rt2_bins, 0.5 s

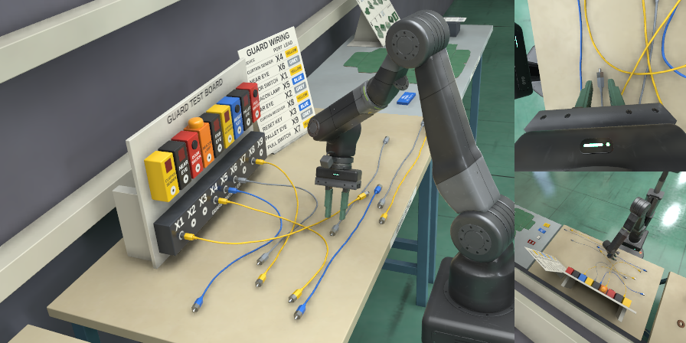R 441 -96 51, 0 38 -93, 100 0 0, 28. Base. Camera -36 1201 914, 42 -78 -46, -90 -42 -10

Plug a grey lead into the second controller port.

0 129 128 127 128 128 128 189 128 128 128
